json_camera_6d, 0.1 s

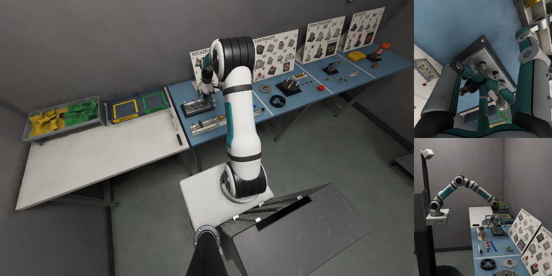R -10 -270 953, -6 47 88, -92 32 -23, 7, tips 0 -12 132, 89 -29 145, 7 9 133, -6 10 133, -89 -29 145. Base. Camera 783, 0 -50 -87
{"arm": {"position": [-0.010, -0.270, 0.953], "rotation": [0.388, 0.821, -0.419, -0.920, 0.317, -0.230], "gripper": 0.007, "thumb": [0.000, -0.012, 0.132], "index": [0.089, -0.029, 0.145], "middle": [0.007, 0.009, 0.133], "ring": [-0.006, 0.010, 0.133], "little": [-0.089, -0.029, 0.145]}, "base": [0.000, 0.000, 0.000]}

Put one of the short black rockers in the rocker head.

{"arm": {"position": [-0.010, -0.263, 0.966], "rotation": [0.395, 0.817, -0.420, -0.918, 0.326, -0.227], "gripper": 0.000, "thumb": [0.000, 0.005, 0.116], "index": [0.089, -0.029, 0.145], "middle": [-0.003, -0.004, 0.118], "ring": [0.002, -0.006, 0.117], "little": [-0.090, -0.029, 0.145]}, "base": [0.000, 0.000, 0.001]}
